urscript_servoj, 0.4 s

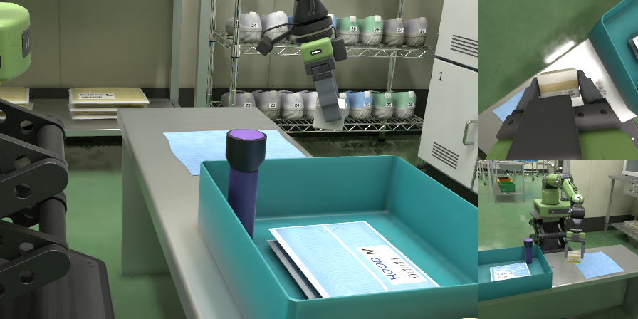R joints 3 75 8 53 18 32 10, 633 -47 141, 31 -14 -94, -41 -91 0, 73. Torso joints 8. Camera 175 -1013 400, 28 90 -33, 96 -27 7
servoj([0.0451, 1.3156, 0.1451, 0.9178, 0.3219, 0.5506, 0.1698])
rq_move(58)
set_torso([0.008])

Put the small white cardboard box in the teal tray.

servoj([0.1106, 1.2562, 0.1530, 1.0441, 0.2992, 0.4851, 0.1533])
rq_move(62)
